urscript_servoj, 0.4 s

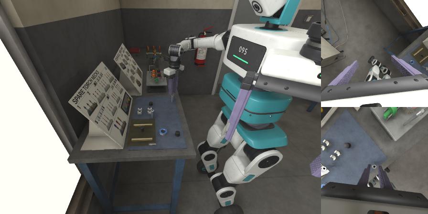R joints 58 65 -64 128 -103 96 114, 347 -267 74, 0 -1 -100, -81 -58 1, 29. L joints 156 78 -121 117 -63 114 -89, 306 378 323, 0 0 -100, 76 -65 0, 128. Torso joints 381. Base. Camera 532 523 542, -11 -80 -59, -99 13 1
servoj([1.0152, 1.1307, -1.1237, 2.2363, -1.7910, 1.6681, 1.9941]) # right
rq_move(197) # right
servoj([2.7174, 1.3690, -2.1053, 2.0446, -1.0972, 1.9976, -1.5618]) # left
rq_move(0) # left
set_torso([0.381])
set_base([0.000, 0.000, 0.0000])

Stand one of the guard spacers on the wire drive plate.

servoj([0.9625, 1.1290, -1.1532, 2.2195, -1.8568, 1.6121, 1.9842]) # right
set_base([0.000, 0.000, 0.0004])
